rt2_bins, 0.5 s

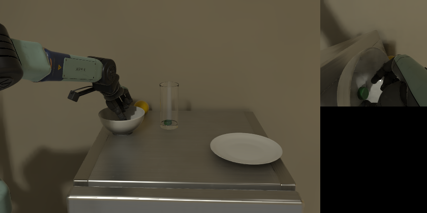R 102 480 44, 21 36 -91, -87 50 0, 21, tips 15 22 124, 15 72 126, 6 43 74, -10 40 66, -22 39 59. Camera 948 -120 449, -70 63 -33, 67 74 -1

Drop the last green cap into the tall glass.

0 130 133 119 128 128 128 199 128 128 128 128 128 128 128 128 128 128 128 128 128 128 128
